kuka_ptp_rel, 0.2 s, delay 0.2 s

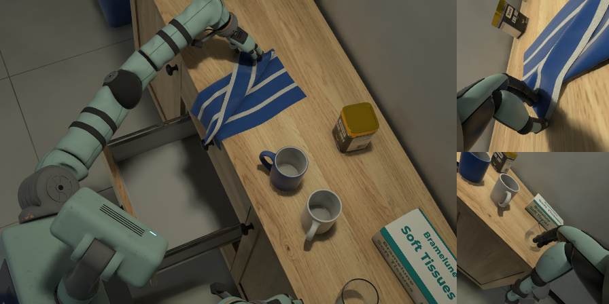R joints 125 83 -68 137 -128 107 -131, 468 -162 951, 0 0 -100, 100 0 0, 81, tips 13 -10 103, 18 89 104, 3 90 105. L joints 80 61 -14 35 107 -91 -45, 724 491 813, 21 14 -97, -67 74 -3, 31, tips 11 -17 104, 18 -60 105, 3 -61 106. Torso joints 80. Camera 208 -305 2200, 23 36 -90, 91 -40 8

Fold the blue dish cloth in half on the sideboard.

L: PTP_REL {A1 0.03, A2 0.04, A3 -0.26, A4 0.32, A5 -0.37, A6 -0.03, A7 0.26}
L: GRIP(31.2)
L: SET_thumb({thumb_x 1.0, thumb_y -0.1, thumb_z 0.4})
